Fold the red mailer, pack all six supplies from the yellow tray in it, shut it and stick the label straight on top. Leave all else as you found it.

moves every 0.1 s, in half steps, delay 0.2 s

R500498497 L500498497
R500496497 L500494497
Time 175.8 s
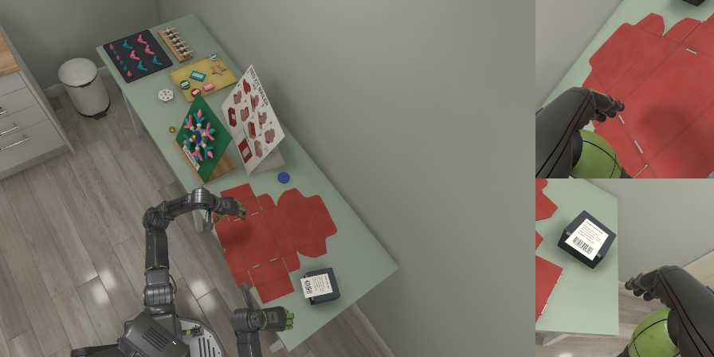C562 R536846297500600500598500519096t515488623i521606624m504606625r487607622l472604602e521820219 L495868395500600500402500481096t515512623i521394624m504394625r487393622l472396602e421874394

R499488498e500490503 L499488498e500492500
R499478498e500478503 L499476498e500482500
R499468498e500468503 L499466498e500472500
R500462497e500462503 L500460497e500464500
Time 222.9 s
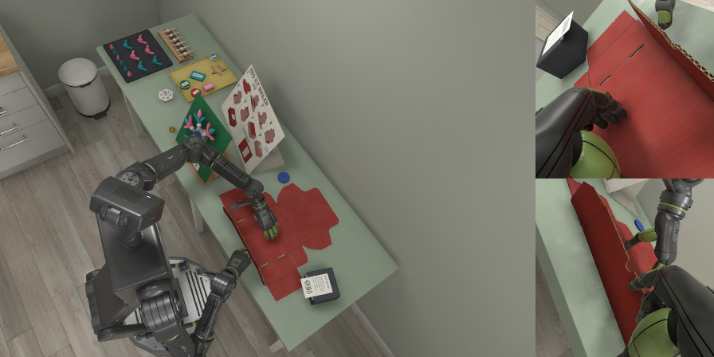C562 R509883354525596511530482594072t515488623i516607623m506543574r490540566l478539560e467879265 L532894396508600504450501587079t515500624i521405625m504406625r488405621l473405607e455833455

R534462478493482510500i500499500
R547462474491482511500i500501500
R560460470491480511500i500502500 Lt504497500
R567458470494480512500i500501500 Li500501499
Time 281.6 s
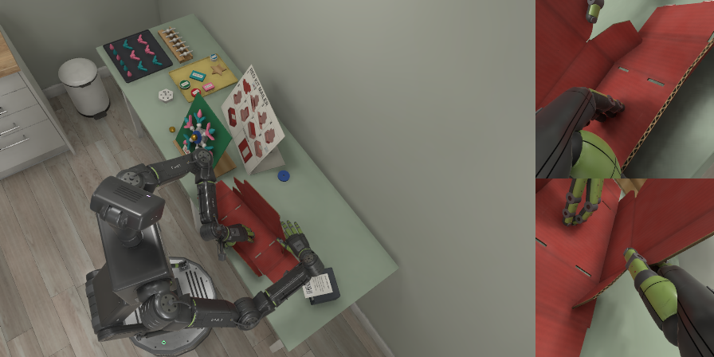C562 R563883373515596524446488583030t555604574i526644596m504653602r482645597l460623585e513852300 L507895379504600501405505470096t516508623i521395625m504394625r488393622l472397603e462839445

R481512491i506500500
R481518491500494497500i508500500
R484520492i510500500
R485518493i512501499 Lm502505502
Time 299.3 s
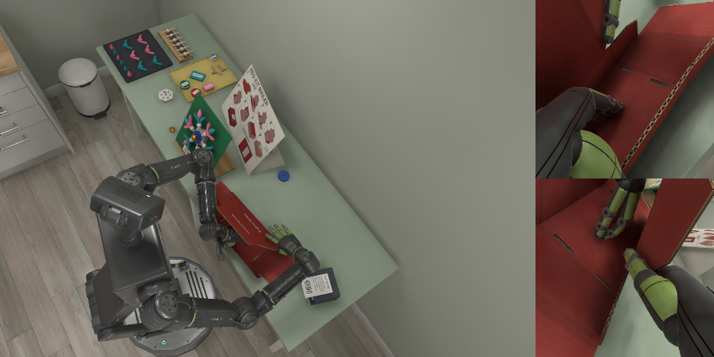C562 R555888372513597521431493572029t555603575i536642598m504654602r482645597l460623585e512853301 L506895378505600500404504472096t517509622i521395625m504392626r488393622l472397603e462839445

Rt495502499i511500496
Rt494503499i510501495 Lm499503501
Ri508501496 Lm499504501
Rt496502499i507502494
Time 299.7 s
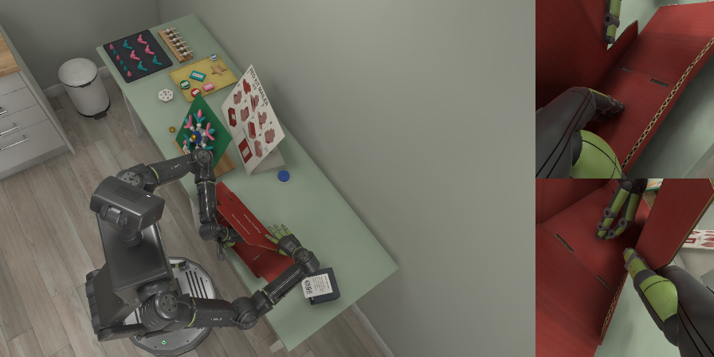C562 R555888372513597521431493572030t556603575i538642597m504654602r482645597l460623585e512853301 L506895378504600500404504472096t517509622i521395625m504392625r488393622l472397603e462839445

Rt495502499i506502495 Lm499505502
Ri506502494
Rt497501499i505503494 Lt501499500m500506502
Ri504503494
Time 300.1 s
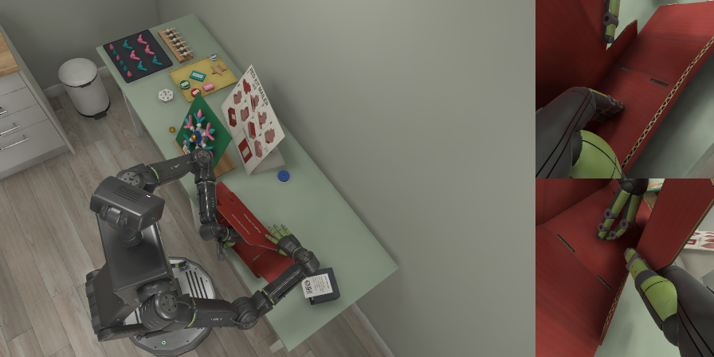C562 R555888372513597521430493571029t554604575i536643597m504654602r482645597l460623585e512853301 L506895378504600500404504472096t517509622i521395625m504391625r488393622l472397603e462839445

Rt499501499i504503493 Lm500507502
Rt500501499i503504492
Rt500501499i503504492
Rt498501499i503504491 Lm500507502
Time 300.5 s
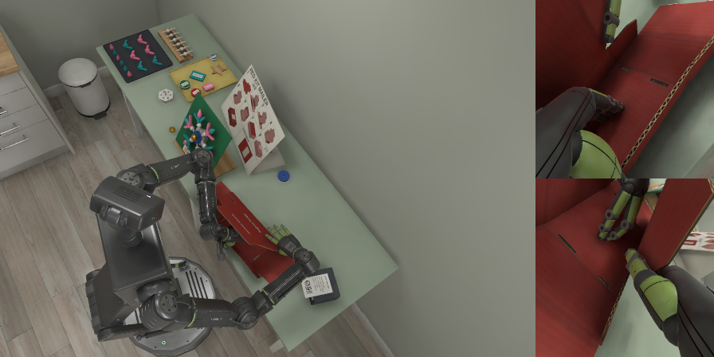C562 R555888372513597521430493571029t553604574i533644597m504654602r482645597l460623585e512853301 L506895378504600500404504472096t517508622i521395625m504392625r488393622l472397603e462839445

Ri503504491 Lm500508502
R497498500i502504491 Lt500500501
Rt499500500i501499499
Ri500499500 Lm499509503
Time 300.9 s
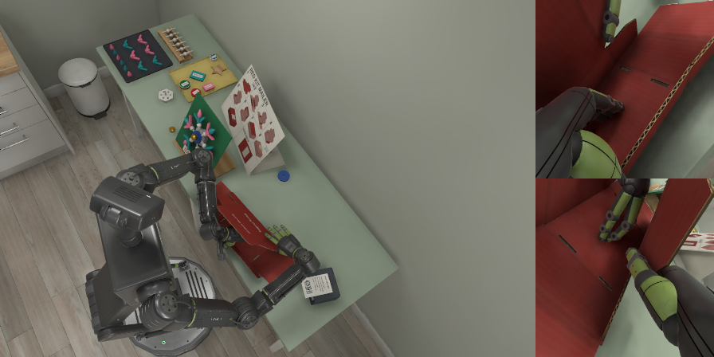C562 R555888372512597522429493570030t553605573i531647590m504654602r482645597l460623585e512853301 L506895378504600500404504472096t517508622i521395625m504392625r488393622l472397603e462839445

Rt500500501i500499502 Lt501497501
Ri500499502
Ri500499503 Lm499510502
Rt498500501i501498504
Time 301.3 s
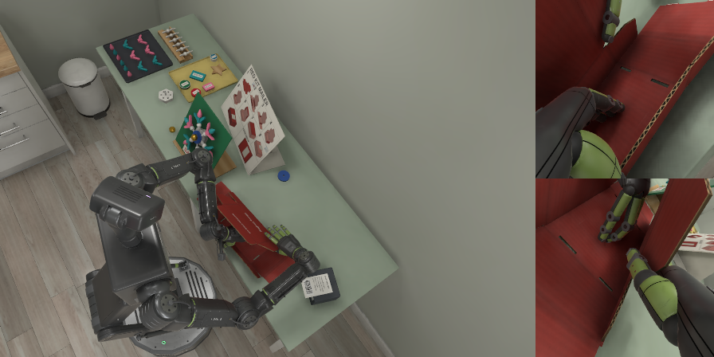C562 R555888372512597522429493570031t553605573i529648588m504654602r482645597l460623585e512853301 L506895378504600500404504472096t516510622i521395625m504392625r488393622l472397603e462839445

Rt497501501i501498505
Ri502497505 Lm500510502
Rt499500500i502495506 Lt502499500
Ri502496505 Lm500511502
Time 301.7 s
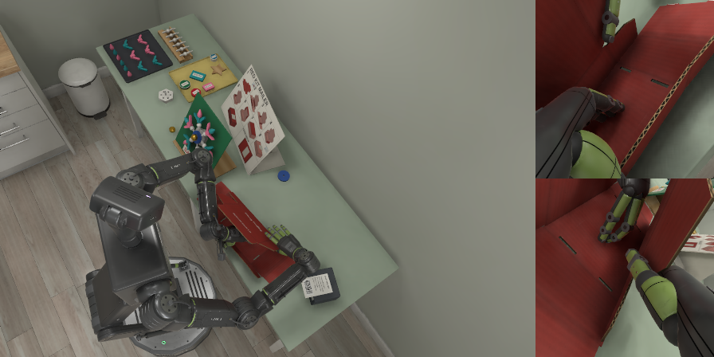C562 R555888372512597522429493570031t552605575i527648590m504654602r482645597l460623585e512853301 L506895378504600500404504472096t516509623i521395625m504392625r488393622l472397603e462839445

Rt499500499i502496506
Rt499501499i502495506
Rt500500499i502496506
Rt499501500i503496504 Lm499512502
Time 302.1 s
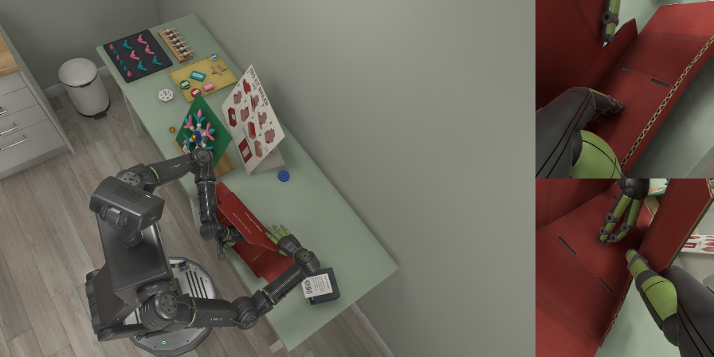C562 R555888372511597522429492570031t552604575i527647592m504654602r482645597l460623585e512853301 L506895378504600500404504472096t516509623i521395625m504392625r488393622l472397603e462839445

Ri503496505
Ri503495505 Lm499512503
hold
Rt498500499i503495506
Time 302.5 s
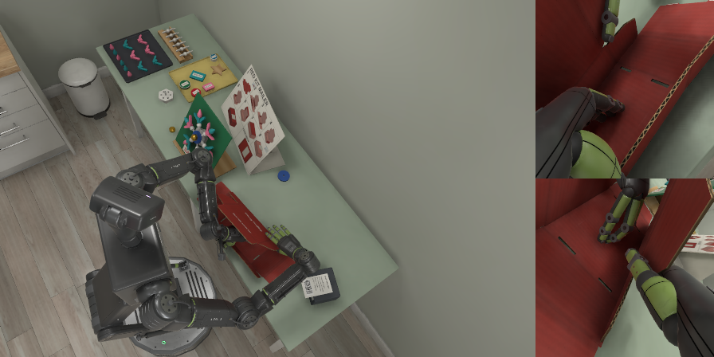C562 R555888372511597522429492570030t553605574i526645594m504654602r482645597l460623585e512853301 L506895378504600500404503472096t516509622i521395625m504393625r488393622l472397603e462839445

hold
Ri504495505 Lt502500500m499513502
Rt501500500i504495505
Rt503499500
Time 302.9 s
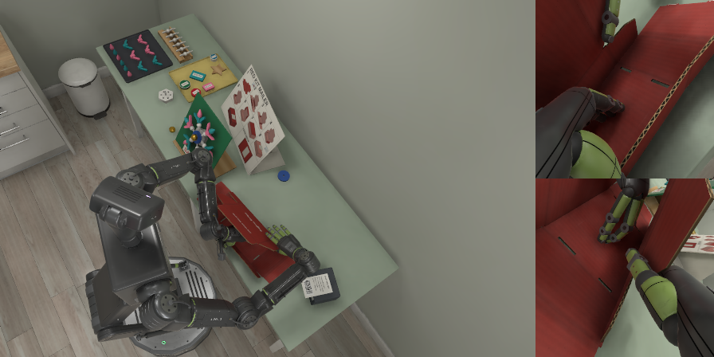C562 R555888372511597522429492570029t552605574i526644596m504654602r482645597l460623585e512853301 L506895378504600500404504472096t516509622i521395625m504393625r488393622l472397603e462839445

Rt501500500
Rt499500500
Rt499500500
hold
Rt501500500 Lm499513502
Rt497501500
Rt501500500 Lm499514502
Rt499500500
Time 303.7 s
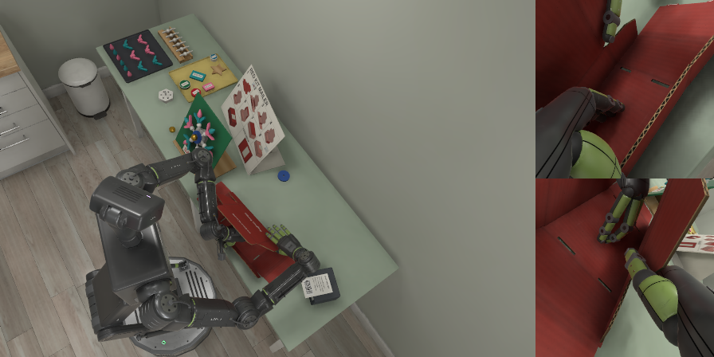C562 R555888372512597522429493570030t554604574i527643597m504654602r482645597l460623585e512853301 L506895378504600500404504472096t517509622i521395625m504393625r488393622l472397603e462839445

hold
Rt499500500
Rt496502501
Rt502499500
Rt498501500
Rt497501500
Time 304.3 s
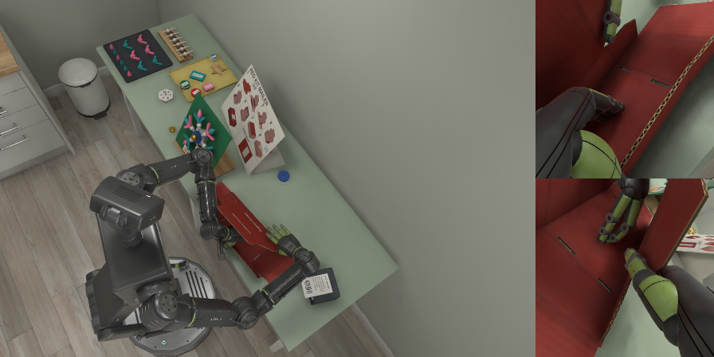C562 R555888372512597522429493570030t555604574i527643597m504654602r482645597l460623585e512853301 L506895378504600500404504472096t517509622i521395625m504393625r488393622l472397603e462839445

hold
Rt496501500i504497504
hold
Rt499500500 Lm499515502
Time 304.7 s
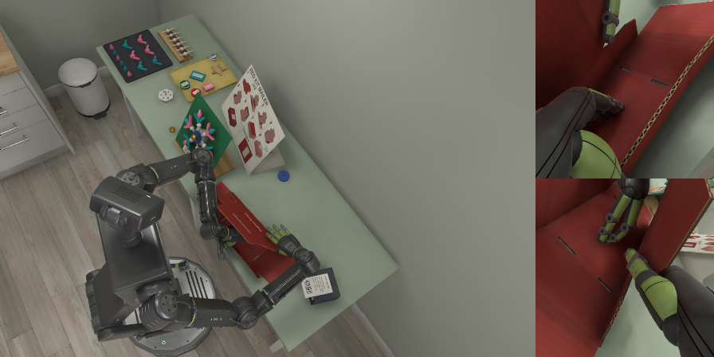C562 R555888372512597522429493570029t553604575i527643597m504654602r482645597l460623585e512853301 L506895378504600500404504472096t517509622i521395625m504393625r488393622l472397603e462839445

Rt499500500i504496505
Ri504495505
Rt500501500i503494506
Ri504498502
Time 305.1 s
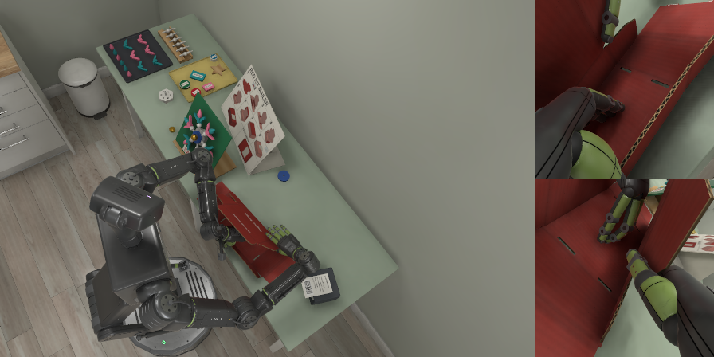C562 R555888372512597522429493570029t552605575i527644597m504654602r482645597l460623585e512853301 L506895378504600500404504472096t517509622i521395625m504393625r488393622l472397603e462839445

Rt499501499i504501498
hold
Rt498500499i505501497
Rt499500500i505501497
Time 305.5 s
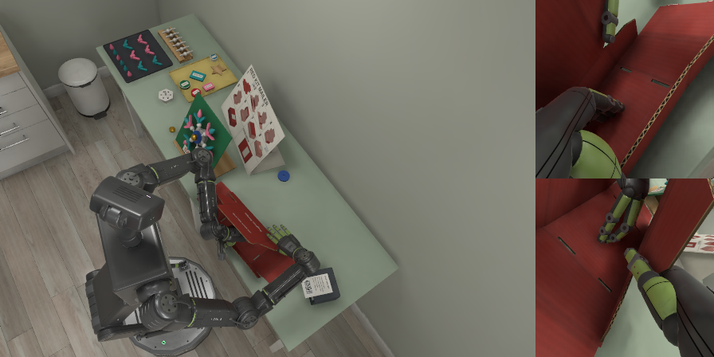C562 R555888372512597522429493570027t554605574i526640601m504654602r482645597l460623585e512853301 L506895378504600500404504472096t517509622i521395625m504393625r488393622l472397603e462839445

Ri505502496
Ri505502496
Ri505502495
hold
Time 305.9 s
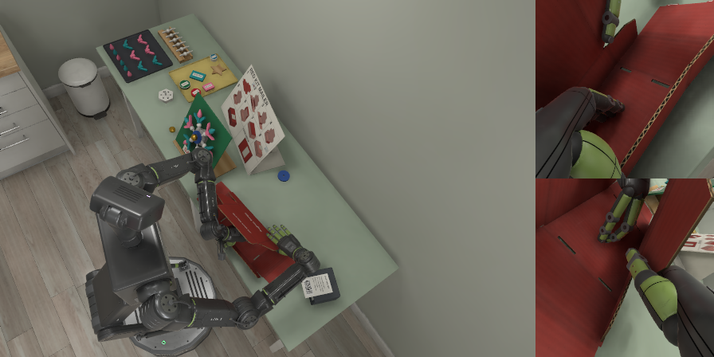C562 R555888372512597522429493570028t553605574i526641600m504654602r482645597l460623585e512853301 L506895378504600500404504472096t517509622i521395625m504393625r488393622l472397603e462839445

Rt498500500i505501495
Ri504499498
Rt499500501i505501497
Rt501500501i505502497 L493518500
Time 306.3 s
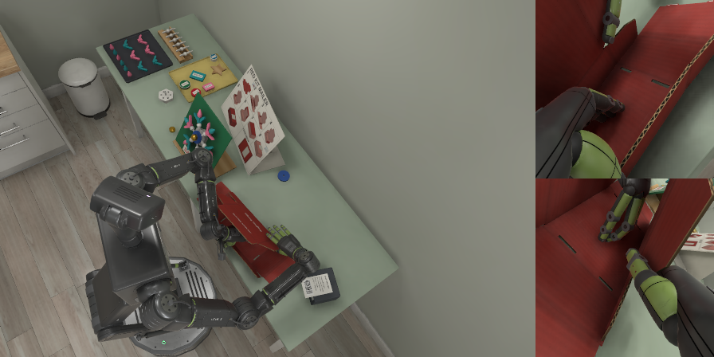C562 R555888372512597521429493570028t552605574i527642596m504654602r482645597l460623585e512853301 L506895378504600500404504472096t517509622i521395625m504393625r488393622l472397603e462839445

R499500498t502499500i504501499 L493512500m499515503
R497502500t498501500 L493506500
R493504497i504501500 L490500497
R492504496t499501500i504500501 L484494492
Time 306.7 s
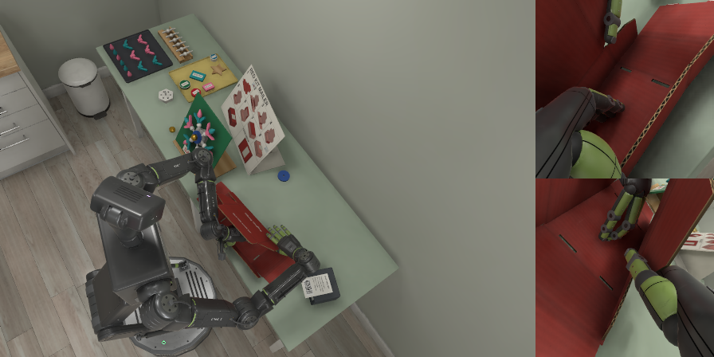C562 R555889372512597521429493570029t554604574i527643594m504654602r482645597l460623585e512853301 L506895378503600500404503472096t517509622i521395625m504394626r488393622l472397603e462839445

R492506496t498500500 L478492486m500508501
R492508496i505499502 L476490483m500502500
R493510497 L476486480t498502501m501494499
R493510497t497501500i503499503 L477486482t497503501m501488498
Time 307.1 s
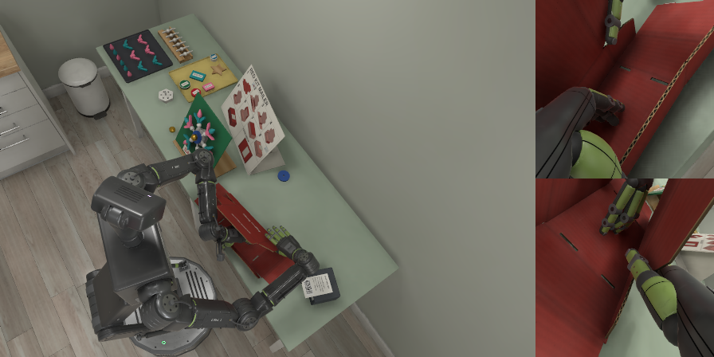C562 R554890371512597522429493570030t552605575i527645593m504654602r482645597l460623585e512854300 L503893376501600500404501471092t518509622i521395625m503407628r488393622l472397603e462839444

R493508497t499501500 L481488487t497503500m501489498
R495508496t502500500i501498503 L484492492
R494508495t505499500i500497505 L491494494t499500500m500497499
R493508493
